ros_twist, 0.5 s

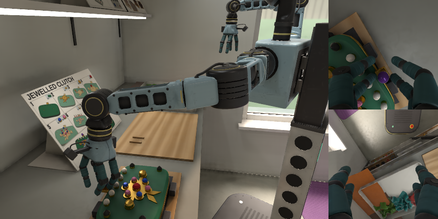R 365 -247 327, 0 0 -100, 0 100 0, 112, tips 19 -66 131, 19 66 131, -19 66 131, -19 -66 131. L 277 723 71, 0 14 -99, 100 -3 0, 27, tips 19 22 131, 19 -22 131, -19 -22 131, -19 22 131. Base. Camera -167 1001 476, 58 -73 -36, -78 -62 0

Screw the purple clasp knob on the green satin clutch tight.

right_twist: {linear: {x: 0.000, y: 0.000, z: 0.000}, angular: {x: 0.00, y: 0.00, z: 0.00}}
right_gripper: {position: 0.112}
right_thumb: {thumb_x: 0.000, thumb_y: 0.000, thumb_z: 0.000}
right_index: {index_x: 0.000, index_y: 0.000, index_z: 0.000}
right_middle: {middle_x: 0.000, middle_y: 0.000, middle_z: 0.000}
right_ring: {ring_x: 0.000, ring_y: 0.000, ring_z: 0.000}
left_twist: {linear: {x: 0.000, y: 0.001, z: 0.002}, angular: {x: 0.00, y: 0.00, z: 0.00}}
left_gripper: {position: 0.009}
left_thumb: {thumb_x: 0.000, thumb_y: -0.014, thumb_z: 0.000}
left_index: {index_x: 0.000, index_y: 0.014, index_z: 0.000}
left_middle: {middle_x: 0.000, middle_y: 0.003, middle_z: -0.002}
left_ring: {ring_x: 0.000, ring_y: -0.002, ring_z: -0.002}
cmd_vel: {linear: {x: 0.000, y: 0.000}, angular: {z: 0.000}}
